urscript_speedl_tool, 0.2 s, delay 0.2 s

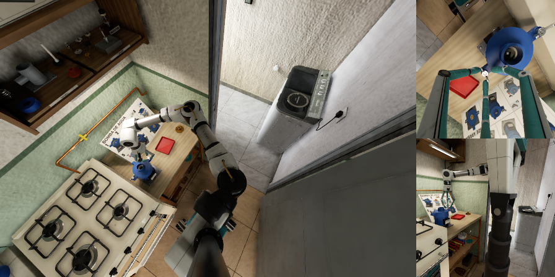R -410 1015 374, 0 100 0, -99 0 15, 32, tips 0 -22 200, 19 11 199, -20 12 199. Base. Camera 1985, 0 89 46, 100 0 0

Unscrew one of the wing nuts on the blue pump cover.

speedl(in_tool([-0.001, 0.000, -0.030, 0.00, 0.00, 0.68]), a=5)
rq_move(209)
set_thumb([0.000, 0.000, 0.000])
set_index([0.000, 0.000, 0.000])
set_middle([0.000, 0.000, 0.000])
set_base([0.000, 0.000, 0.00])
